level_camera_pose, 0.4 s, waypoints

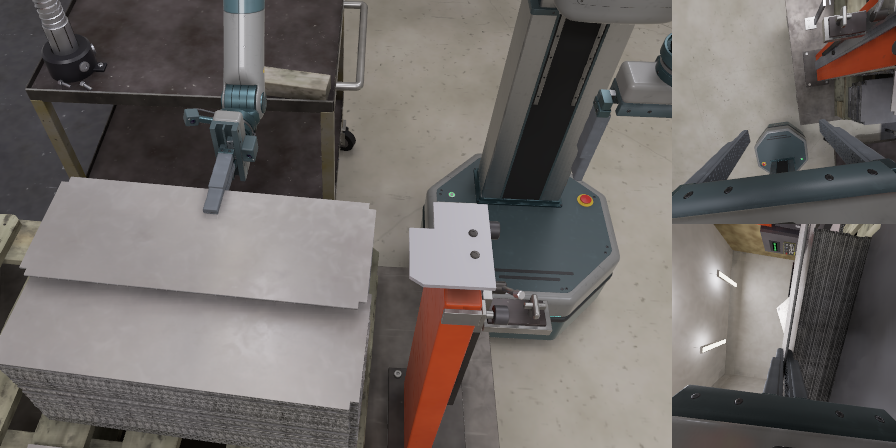R -202 818 651, -11 0 -99, 0 100 0, 4. L 397 648 581, 0 100 0, -100 0 6, 128. Camera 1195, 0 80 60, 100 0 0
R450704413489500401500600500004 L599662395500600500400500506128

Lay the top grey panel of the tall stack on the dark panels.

R452711440490497400499600497000
